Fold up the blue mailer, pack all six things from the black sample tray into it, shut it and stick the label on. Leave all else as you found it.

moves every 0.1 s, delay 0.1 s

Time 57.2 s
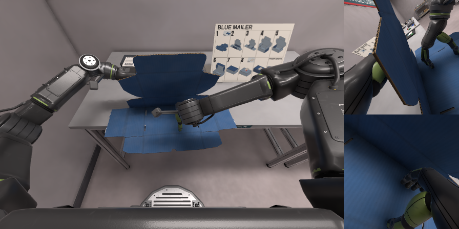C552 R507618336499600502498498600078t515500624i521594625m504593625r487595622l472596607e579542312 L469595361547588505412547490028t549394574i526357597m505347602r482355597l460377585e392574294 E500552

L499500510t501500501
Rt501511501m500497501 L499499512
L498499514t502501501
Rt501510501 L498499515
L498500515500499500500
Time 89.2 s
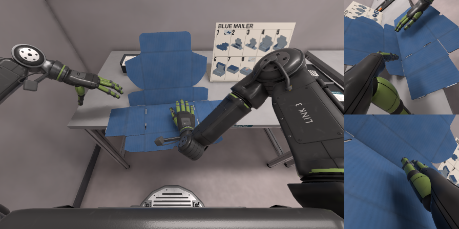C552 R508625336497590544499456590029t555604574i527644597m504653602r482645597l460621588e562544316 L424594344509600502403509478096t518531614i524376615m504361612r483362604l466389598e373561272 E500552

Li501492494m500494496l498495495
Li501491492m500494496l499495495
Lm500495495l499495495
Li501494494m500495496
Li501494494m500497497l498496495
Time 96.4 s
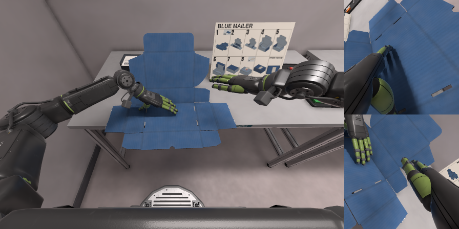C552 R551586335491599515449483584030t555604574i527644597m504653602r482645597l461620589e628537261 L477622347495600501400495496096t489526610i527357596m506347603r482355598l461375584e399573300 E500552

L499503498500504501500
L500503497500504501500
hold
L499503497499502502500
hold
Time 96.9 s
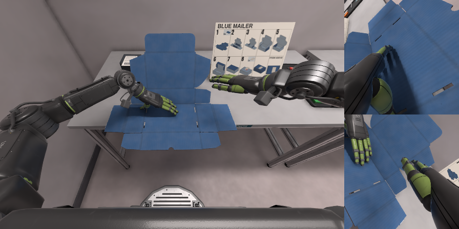C552 R551586335491598515449483584030t555604574i527644597m504653602r482645597l460620588e628537261 L477622347495600501400495501096t486524609i527357596m507347602r482355598l461375584e400574300 E500552

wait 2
L500504497
L499506497
L499508497t491500497m496500500
L499509498t487498495m493501500
L499509498t485495495m492500499
L499508499t488492496m493503502
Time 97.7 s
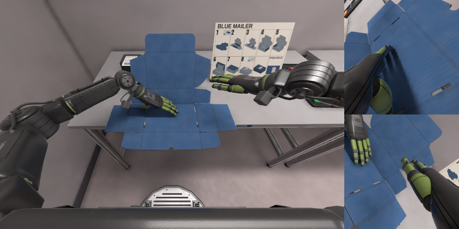C552 R551586336491598515449483584030t555604574i527644597m504653602r482645597l460621588e628537261 L478623347495600501400495501096t479525607i527357596m504344599r482355598l461375584e400574300 E500552

L499507500t496494500i500500501m496508508
L499508500t504497504i500501502m500512513r501501502
L499508499
L498509499t514504507m505505507r501501501
L498510498498500503500t515504506i500501500m507505507r500498497
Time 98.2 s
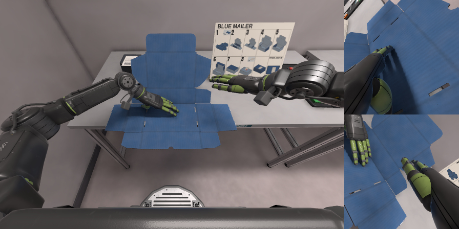C552 R551586336491598515449483584030t555604574i527644597m504653602r482645597l460621588e628537261 L478624347497600502400497502096t472521603i527356597m502344598r482355597l461375584e400575300 E500552

Lt515504507i500500499m508505508r499495493
Lt516501507m508506507r499498497
Lt516501507i499500500m506510511r500502502
Lt516501506m503507508
L496513496
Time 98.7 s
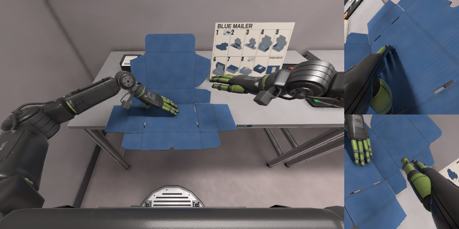C552 R551586335491598515449483584030t555604574i527644597m504653602r482645597l460621588e628537261 L478623348496600503400496502096t480525607i527356596m507345600r482353594l461375584e400575300 E500552

R498499499499500501500
R496500497498501503500l500499501 L496513495
R493500495497501505500l500502497 L496512495
R490500493495501507500
R488500492493502509500
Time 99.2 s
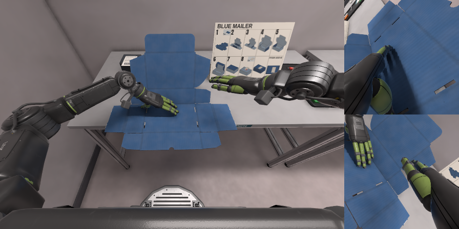C552 R549586334487598512450483585030t555604574i527644597m504653602r482645597l461619589e628538261 L478623348497600503400496503096t482525607i526357596m508346601r482355596l461375584e400575300 E500552

R487499490492503511500
R486498488490503513500
R483496487488503516500
R482494487487504517500
R482492487486505519500
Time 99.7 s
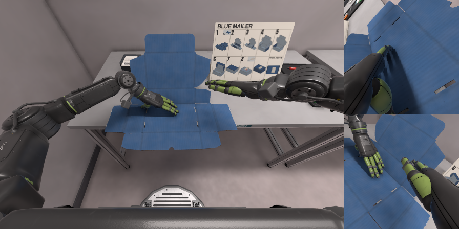C552 R540585327461592495459488590030t555604574i527644597m504653602r482645597l461621588e628540260 L478623348496600503400496503096t482525607i526357596m508346601r482355596l461375584e400575300 E500552

R481490486484506520500
R481487487482507522500
R482484488480508523500
R484481491479509524500
R485478493478510526500
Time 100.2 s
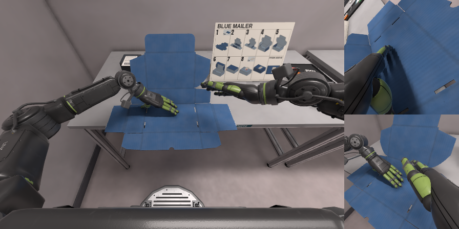C552 R531579320430568477472503596030t555604574i527644597m504653602r482645597l461621588e629542258 L478623348496600503400496503096t482525607i526357596m508346601r482355596l461375584e400575300 E500552

R488477496476511526500
R492475500475512527500
R496474504474513527500
R500475508472514528500
R504476512470514529500
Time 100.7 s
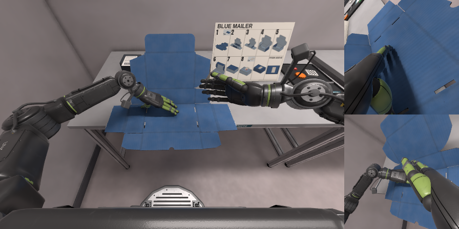C552 R525564319404514477483536592030t555604574i527644597m504653602r482645597l461621588e630546255 L478623348496600503400496503096t482525607i526357596m508346601r482355596l461375584e400575300 E500552

R509479515469515528500
R514483518469516528500l500499501
R518489521468516528500l499502497
R522495523466516528500
R526500523466517527500
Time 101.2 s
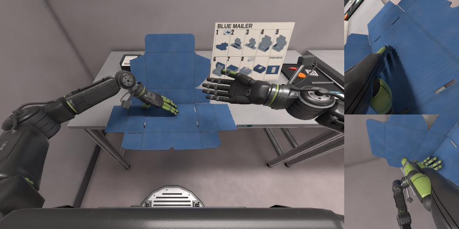C552 R532552330411458515476573564030t555604574i527644597m504653602r482645597l461619589e631550251 L478623348496600503400496503096t482525607i526357596m508346601r482355596l461375584e400575300 E500552

R527507521466517527500
R528514518465517527500
R528521515464517526500
R527526512464517525500
R525530507465516524500
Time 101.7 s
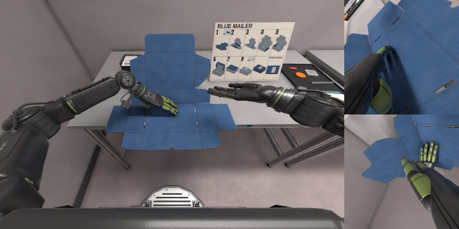C552 R549558343451450572448583522030t555604574i527644597m504653602r482645597l460621588e632551245 L478623348496600503400496503096t482525607i526357596m508346601r482355596l461375584e400575300 E500552

R523533501465515524500
R520536495464515523500
R516537490464515522500e500496492
R513536486465515521500
R509534482467514520500
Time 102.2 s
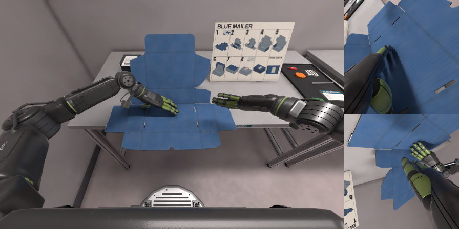C552 R563579344491498600417556493030t555604574i527644597m504653602r482645597l460621588e632552240 L478624348496600503400496503096t482525607i526357596m508346601r482355596l461375584e400575300 E500552

R505532478467513520500e500495493 Le501504501
R502528475468512519500
R499528470466513520500l500499501
R496522470469511517500l500502497 L496512495
R493516471472510515500
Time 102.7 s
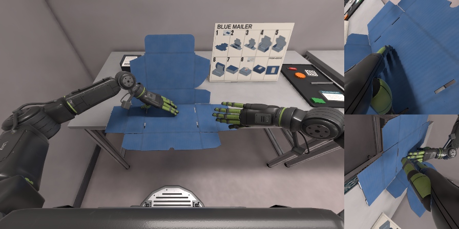C552 R567598331504556583402517493030t555604574i527644597m504653602r482645597l460620588e632549236 L478624348496600503400496503096t482525607i526357596m508346601r482355596l461375584e400575300 E500552

R492513471473509515500e500493496 Le501502500
R491509472475508514500
R490506474477507512500
R490502476479506511500
R490500478481506511500
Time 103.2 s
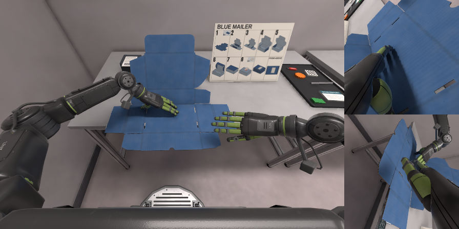C552 R562607312493590544401488510030t555604574i527644597m504653602r482645597l461621588e632546233 L478624348496600503400496503096t482525607i526357596m507346601r482355596l461375584e400574300 E500552

R491499480483505510500e499493498
R491498482484504508500
R492497485486503507500
R493496488489503506500
R495496491491502505500
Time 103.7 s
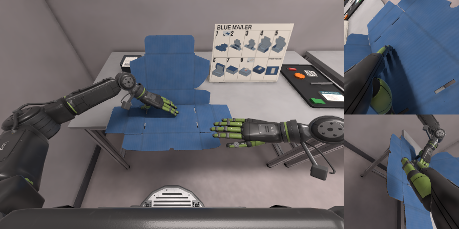C552 R557607302481596518405477523030t555604574i527644597m504653602r482645597l461621588e632545233 L478625348496600503400496503096t483525607i526357596m507346601r482355596l461375584e400575300 E500552

R495497493493502504500
R496498495495501502500
R497498497497500501500
hold
hold
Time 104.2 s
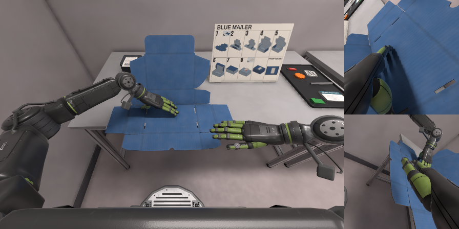C552 R555606298475597508408474528030t555604574i527644597m504653602r482645597l461621588e632545232 L478624348496600503400496503096t483525607i526357596m507346601r482355596l461375584e400575300 E500552

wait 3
R498500501
R498500502l500499501
Rl499502497
hold
hold
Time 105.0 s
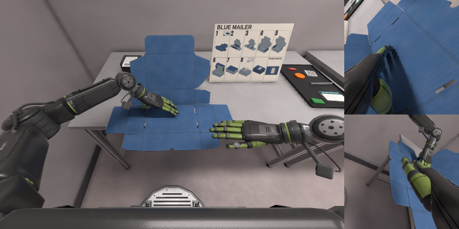C552 R555606298475597508408474528030t555604574i527644597m504653602r482645597l461620589e632545233 L478624348496600503400496503096t483525607i526357596m507345601r482355596l461375584e400575300 E500552

R497504495500499501500
R496509490501498503500
R494514485501497504500l500502497
R492517483501496504500
R490521482501495505500
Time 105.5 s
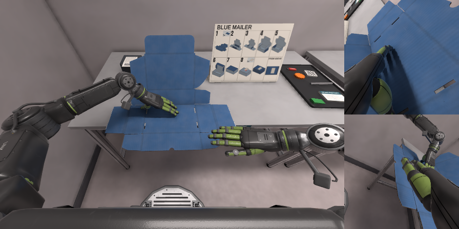C552 R553611293471595508408470524030t555604574i527644597m504653602r482645597l461621588e632544232 L478624348496600503400496503096t483525607i526357596m507345601r482355596l461375584e400575300 E500552

R488524482501494506500
R488526484501494506500
R489527485501494506500
R487528486502496506500
R486527488502498506500
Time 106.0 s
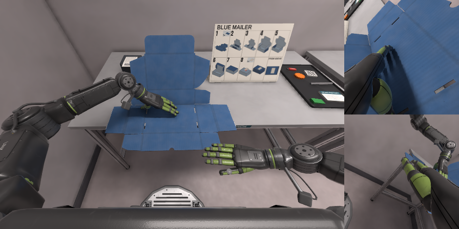C552 R547625284459591506410459514030t555604574i527644597m504653602r482645597l461620588e632549236 L478624348496600503400496503096t483525607i526357596m507345601r482355596l461375584e400575300 E500552

R488522491501499505500
R490516494500499504500
R490513495500500503500
R489512495501500503500e498515506
R489513497501500504500
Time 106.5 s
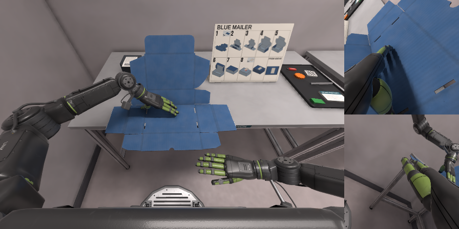C552 R541635280451587507414451512030t555604574i527644597m504653602r482645597l461620588e632557243 L478624348496600503400496503096t483525608i526357596m507345601r482355596l461375584e400574300 E500552

R489513498501500504500
R488513499501500504500
R487515500500500504500
R482517505500501504500e491533500
R478517511501502503500
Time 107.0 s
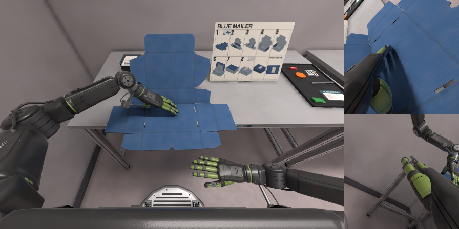C552 R534642280445583508418444512030t555604574i527644597m504653602r482645597l461621588e630568244 L478623348496600503400496502096t483525607i526357596m507345601r482355596l461375584e400574301 E500552

R478511517501503502500e488532501
R481503520500503502500
R488498518e493516504
R493497515500501500500
hold
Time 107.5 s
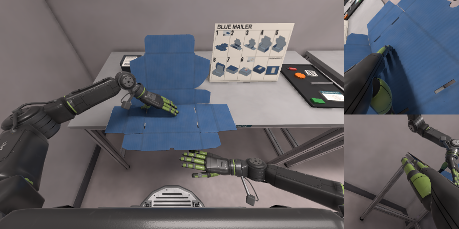C552 R525646289442581510421441515030t555604574i527644597m504653602r482645597l461621588e625583245 L478624348496600503400496502096t483526607i526357596m507345601r482355596l461375584e400574300 E500552

R499499502
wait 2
R499496500
R499493500e501499497
R499491501
R500489500l500499501
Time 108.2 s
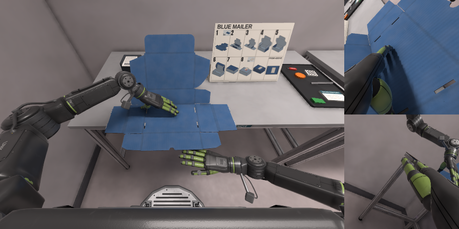C552 R525644290442581511421441515030t555604574i527644597m504653602r482645597l461621588e625583245 L478624348496600503400496502096t483526607i526357596m507345601r482355596l461375584e400574300 E500552

R500487500500501499500l499502497
R499486500500501498500e503492498
R499486500500501498500
R499486500500501498500
R499486501499501497500r499502498l500503496
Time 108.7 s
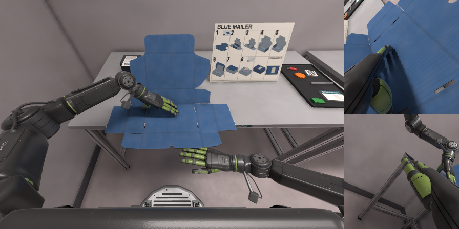C552 R525638290444582511419443516030t555604574i527644597m504653602r483644599l460620589e626580245 L478624348496600503400496502096t483526607i526357596m507345601r482355596l461375584e400574300 E500552

R499486502499501496500r499502498l500503495
R500486503500501496500l500503495
R500485504500501496500r499501498l500504494 L496512496
R500486506499501496500r499500500l499503494
R500487508500501496500r500499501l499503494
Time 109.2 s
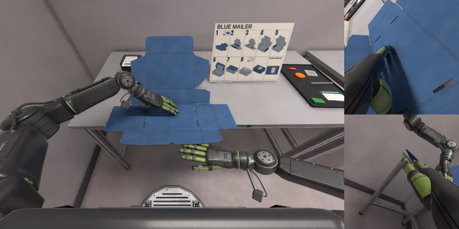C552 R525631291449586511416448519030t555604574i527644597m504653602r482646596l461621588e628573248 L478623348497600503400497502096t483526607i526356596m507345600r482355596l461375584e400574300 E500552

R501488509500501497500l499503494
R500488510500501497500l499503494 L497513495
R500488511499501497500l497503493
R500489513499501497500l496504491 L497513496
R500490513499501497500l495505490 Lt501500501i501501501m497498497r500501501
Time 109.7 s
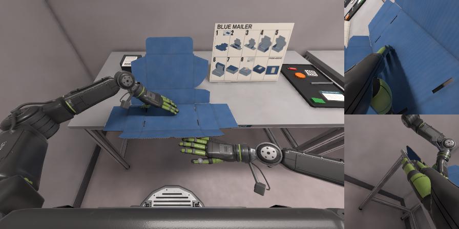C552 R526625295454588511414453521030t555604574i527644597m504653602r482645597l463621588e629568251 L478623348497600503400497502096t483526608i526356596m507345600r482355596l461375584e400574300 E500552

R500490513499501497500l495505491 L497513495t497499500i502501502m494495492
R500491514499501497500l496503495 Lt495498499i502504505m493495492
R499493515499501496500l496502497 Lt496496500i505505507m494495492
R499494515500502496500l496502498 Lt498495501i508507509m498495492
R500495514500502497500l496502498 Lt500496502i511510511m503498497
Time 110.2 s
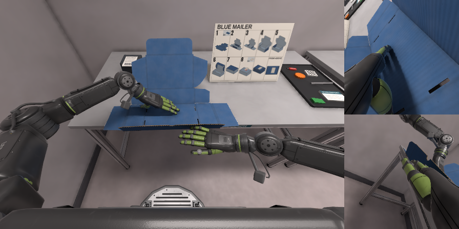C552 R526621301460591510412459523030t555604574i527644597m504653602r482645597l461624581e629567256 L478623348497600502400497501096t477525605i524354594m500340594r482355597l461375584e400574300 E500552

R500496512499501498500l495502498
R500497510499501498500 L498510498
Lt504500503i498498497m502508511
Rl496501499 L497509498t506501504i493495493r500500501
Lt508501504i491495492m501507509r500502503
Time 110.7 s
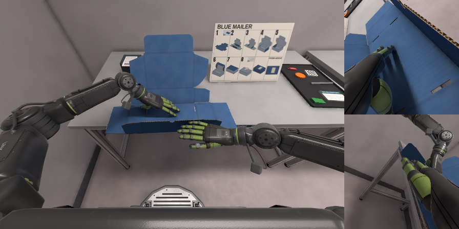C552 R527620305464593510410463524030t555604574i527644597m504653602r482645597l460624582e628568258 L478624347496600501400496500096t477525605i530356597m503340593r482355597l461375584e400575300 E500552

R500500502500501500500l497501500 L498510498t510500506i493497495m502509511r501503505
Lt512498506i500502503m503513515
Rl498500500 L497511497t513498506i504504506m504514515r502504504
hold
hold
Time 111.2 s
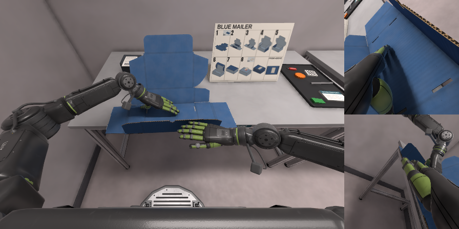C552 R527620305464593510411463524030t555604574i527644597m504653602r482645597l459624584e628567258 L478624348496600503400496502096t481527605i524355595m504344598r483357599l461375584e400575300 E500552

R500500502
R500501504l498499500
R500502506 Lt493496500i501501501m499504505r498496496
R500502507499501499500 Lt488495498m499506507r497494493
R500502508 Lt488494498m500508510r497494492
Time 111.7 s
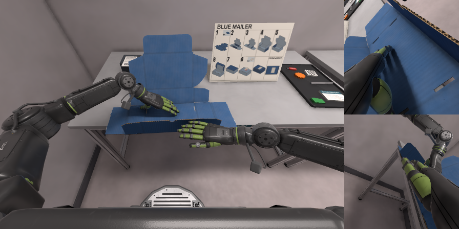C552 R527620306464593511411462524030t555604574i527644597m504653602r482645597l460624583e627568258 L478624348496600503400496503096t483528605i526356596m504344599r483356599l461375584e400575300 E500552

R501502508l497498503 Lt490492498i502501502m503511513r499499498
R501503508l497497503 Lt495493500i503503503m506514515r501499499
R501503509498501498500l497498502 Lt502496504i503504505m508514516
R501503509 L497511499
R500503508l497498502
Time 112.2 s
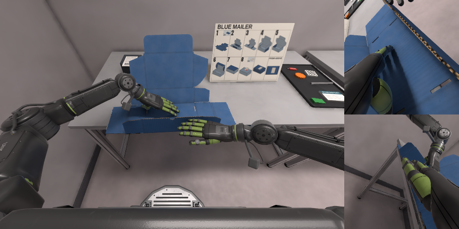C552 R527621310465593510410464524030t555604574i527644597m504653602r482645597l460624584e627569261 L478625348497600502400497501096t472523603i528356597m504343598r482352594l461375584e400575300 E500552

R500503508499501499500 Lt509500505i498500499m499500500r501502502
R500503508 Lt514502507i496497495m498497496
R500503508498502498500l497498502 Lt514502507i494495493m498495493r501503503
R500503507 Lt515501507i494499497m500496494
R500503507498501498500l497497502 Lt515499508i497502502m501498497r500503504
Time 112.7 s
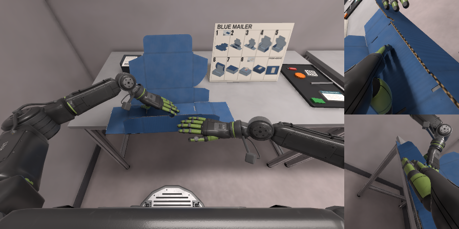C552 R527621313467594511410465525030t555604574i527644597m504653602r482645597l460623584e626570263 L478625348495600503400495502096t475525604i525354593m503340594r482353595l461375584e400575300 E500552

R500503507l497497503 Lt515499508i502503505m503500501r501505506
R500504506
R499504506499501499500l498497503 L497512495
R499505505l498498502
R499505505 L497512495t506500504i506501501m499507510r500502502
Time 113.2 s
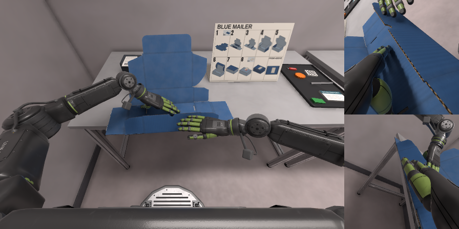C552 R527623316468594510409467526030t555604574i527644597m504653602r482645597l459623585e625571265 L478625348494600504400494503096t479525606i524354594m505340592r482354596l461375584e401574301 E500552

R500505505 Li509499498r501503503
R500505505 Lt507499505i512498496m499510513r501504505
R499505505l499498502 Lt510498507i509499497m498510513r501505506
R499505505 Lt514498508i500501501m499511513r502506507
R500506506 Lt517499508i493503505m499511513r503507508
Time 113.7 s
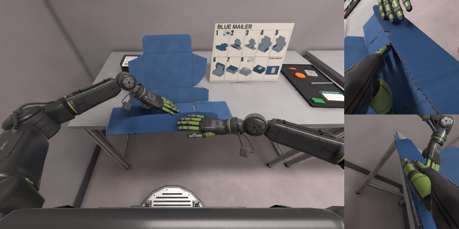C552 R527625318468594511409466526030t555604574i527644597m504653602r482645597l461623585e624573266 L478625348495600504400495502096t477524606i536353591m504341596r482355597l461375584e400575301 E500552

R499507506l497497503
R499507505
R499499500499500500500l495496504 Lt506498505i497502502m501506507r501498497
R499499500498501499500l495495505 Lt504498504m501507508r501496495
R499501501497501498500l495496504 Lt503498503m502508509r502495493
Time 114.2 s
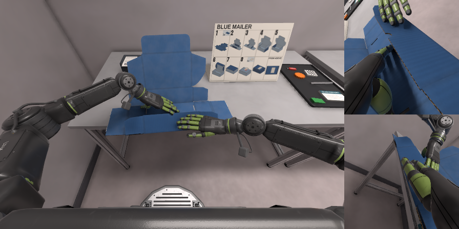C552 R526625319467593513410464525030t555604574i527644597m504653602r483645597l461624584e623574266 L478624348496600504400496503096t481527606i528355596m504343597r482356599l461375584e400575301 E500552

Lt505496505i498503503m503512513r502497495
Lt507496506i498505505m504514516r500501500
Lt507497506i499506506m505514515r499503504
hold
R500499500496500498500
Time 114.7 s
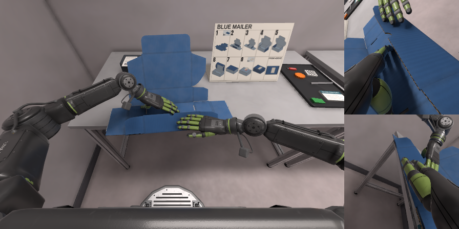C552 R526625319467594512410465525030t555604574i527644597m504653602r482645597l460623585e623573266 L478625348496600503400496502096t479527605i526357597m504343598r483353594l461375584e400575301 E500552

R501496497496500499500
R503492493498499500500l496497502
R504490489498498500500
R504492485499498501500l498498501
R503495482 L495512496
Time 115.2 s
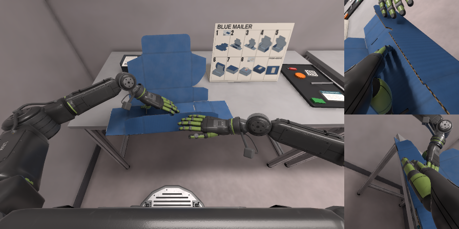C552 R528622315467594510409466524030t555604574i527644597m504653602r482645597l458621586e625571264 L478625348496600503400496502096t479527605i527357597m505343598r483355597l461375584e400575300 E500552

R504498480499500501500
R505499480499500501500l500498502
R506503481499500501500
R508506482500500501500
R511507484l502502498
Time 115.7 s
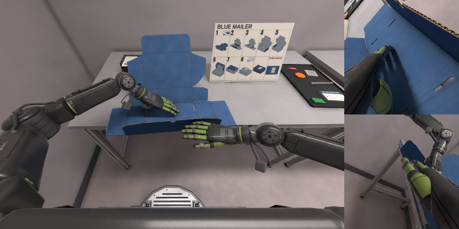C552 R531622304465593509410464523030t555604574i527644597m504653602r482645597l457619588e629565253 L478624348496600503400496502096t479527605i527358597m505343598r483355597l461375584e400575300 E500552

R514507486l503503497
R516506489499501500500l502503497
R517504491499502499500
R518503494499502498500
R517502495l500501500
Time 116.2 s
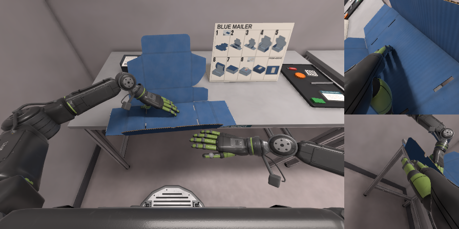C552 R539625298465593510410464525030t555604574i527644597m504653602r482645597l460622585e631559246 L478624348496600503400496502096t479527605i527358597m505344598r483355597l461375584e400575300 E500552

R514501497500501499500
R510500499500501499500
R505500500
hold
hold
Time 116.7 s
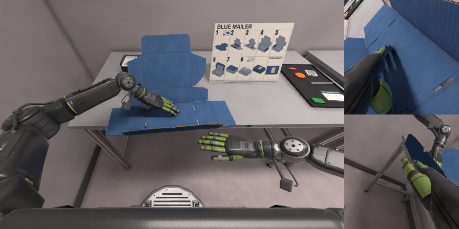C552 R546625296467594510410465526030t555604574i527644597m504653602r482645597l460623585e632554242 L478624348496600503400496502096t479527605i527358597m505344598r483355597l461375584e400575300 E500552

Rl500500499
hold
hold
R502500500500501499500
R505501500
